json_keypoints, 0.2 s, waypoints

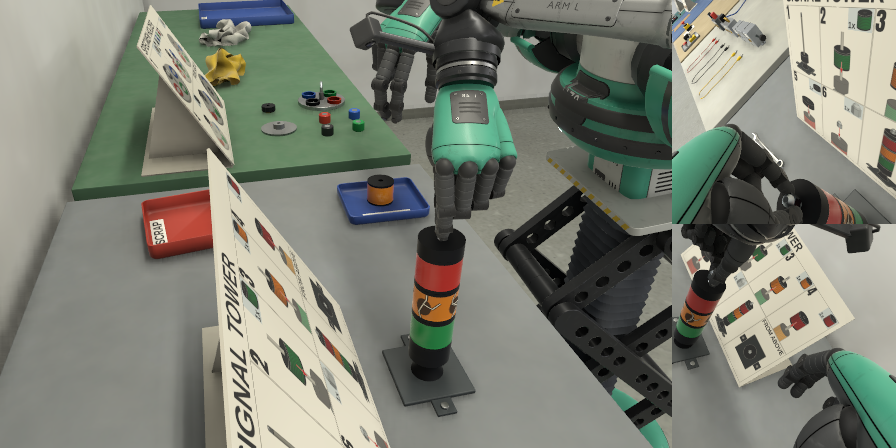R 407 69 267, 0 0 -100, 78 63 0, 75, tips 15 2 125, 24 92 126, 6 92 125, -10 40 66, -21 39 59. L 434 300 219, 1 0 -100, -20 -98 0, 2, tips 14 -35 124, 16 -58 125, 6 -45 63, -10 -42 56, -22 -42 51. Base. Camera 614 761 518, -13 -84 -53, -99 15 -1
{"right": {"points": [406.8, 69.5, 387.1, 370.2, 39.2, 267.2, 443.6, 98.8, 267.0], "thumb": [15.1, 2.0, 124.6], "index": [23.8, 91.7, 125.5], "middle": [6.1, 91.6, 125.3], "ring": [-9.8, 40.0, 66.5], "little": [-21.0, 39.0, 59.3]}, "left": {"points": [431.9, 299.7, 339.4, 431.4, 289.1, 219.3, 435.7, 310.3, 219.4], "thumb": [14.2, -35.2, 124.3], "index": [16.3, -58.3, 124.9], "middle": [6.4, -45.3, 63.0], "ring": [-10.4, -42.2, 55.9], "little": [-21.9, -41.7, 51.2]}, "base": [0.0, 0.0, 0.000]}

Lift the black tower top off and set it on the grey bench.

{"right": {"points": [406.6, 70.0, 387.2, 370.0, 39.6, 267.3, 443.5, 99.4, 267.1], "thumb": [15.2, 1.7, 124.7], "index": [23.8, 91.4, 125.5], "middle": [6.5, 91.8, 125.3], "ring": [-10.0, 40.4, 65.8], "little": [-20.7, 38.9, 59.2]}, "left": {"points": [432.9, 299.9, 341.0, 431.6, 290.2, 221.0, 435.5, 309.9, 221.0], "thumb": [16.0, -46.1, 120.7], "index": [17.0, -47.6, 122.0], "middle": [6.4, -44.8, 63.2], "ring": [-10.6, -42.5, 55.6], "little": [-21.2, -40.9, 51.4]}, "base": [0.1, 0.0, 0.000]}
